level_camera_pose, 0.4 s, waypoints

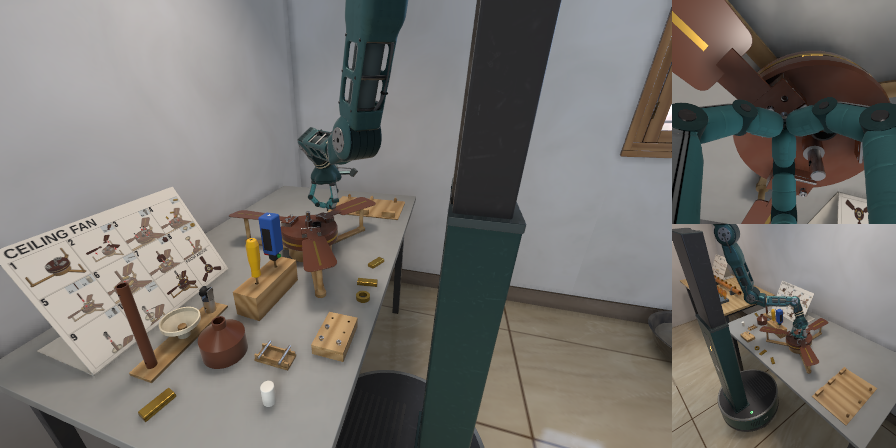R -40 379 976, 1 100 0, -49 0 -87, 5, tips 0 -10 136, 10 6 137, -9 5 137. Base. Camera 1249, -1 41 91, 100 3 0
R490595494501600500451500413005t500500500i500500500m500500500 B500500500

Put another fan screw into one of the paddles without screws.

R490597494500600500451500413000t500503498i493496495m506496495
